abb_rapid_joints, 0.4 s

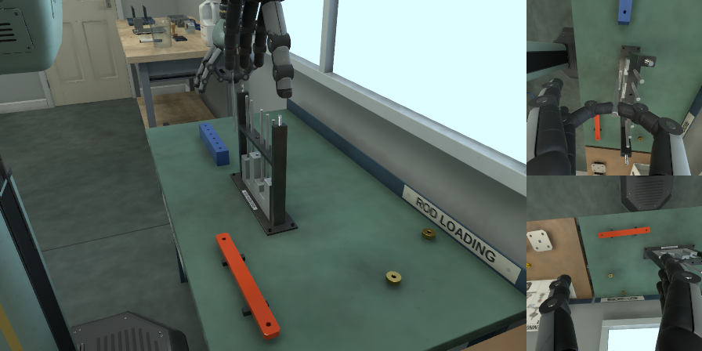R joints 160 62 -144 126 -84 29 52, 394 -366 440, 0 0 -100, 0 100 0, 126, tips 0 -75 145, 23 74 147, 0 74 147, -23 74 147. L joints 111 15 -112 105 -69 19 -2, 468 38 307, -6 1 -100, 100 0 -6, 2, tips 0 12 129, 23 -80 145, 0 -8 130, -23 -78 145. Torso joints 855. Base. Camera 213 -847 570, 31 81 -49, 93 -36 -1
T_ROB_R: MoveAbsJ [160.4,61.7,-143.7,126.3,-84.2,29.3,51.6], vmax, fine, tool0;
T_ROB_R: g_MoveTo 126.1;
T_ROB_R: Set_thumb [0.0,-75.3,145.1];
T_ROB_R: Set_index [23.0,73.7,146.7];
T_ROB_R: Set_middle [0.0,73.7,146.7];
T_ROB_R: Set_ring [-23.0,73.7,146.7];
T_ROB_L: MoveAbsJ [111.2,15.1,-112.1,104.7,-69.4,19.2,-1.8], vmax, fine, tool0;
T_ROB_L: g_MoveTo 2.1;
T_ROB_L: Set_thumb [0.0,11.9,128.7];
T_ROB_L: Set_index [23.0,-79.5,145.0];
T_ROB_L: Set_middle [0.0,-7.9,130.2];
T_ROB_L: Set_ring [-23.0,-78.3,145.0];
Set_torso [855.1];
Set_base [0.0,0.0,0.0];

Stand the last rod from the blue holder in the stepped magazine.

T_ROB_R: MoveAbsJ [160.3,61.5,-143.6,126.4,-84.1,29.4,51.7], vmax, fine, tool0;
T_ROB_R: Set_index [23.0,73.6,146.8];
T_ROB_R: Set_middle [0.0,73.6,146.8];
T_ROB_R: Set_ring [-23.0,73.6,146.8];
T_ROB_L: MoveAbsJ [110.5,6.5,-111.4,92.5,-70.4,22.8,-4.8], vmax, fine, tool0;
T_ROB_L: g_MoveTo 0.0;
T_ROB_L: Set_thumb [0.0,-3.3,117.7];
T_ROB_L: Set_index [23.0,-80.2,144.7];
T_ROB_L: Set_middle [0.0,16.9,110.8];
T_ROB_L: Set_ring [-23.0,-78.6,145.0];
